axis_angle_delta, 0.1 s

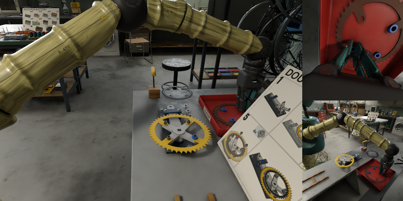R 864 -667 907, 0 0 -100, -59 81 0, 13. Base. Camera 75 -714 1312, 74 47 -48, 53 -85 0

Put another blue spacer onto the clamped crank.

position: -0.1 0.1 2.6; rotation: -0.79 -0.53 -0.31 0.1; gripper: 1.1
base: 0.0 0.0 0.0
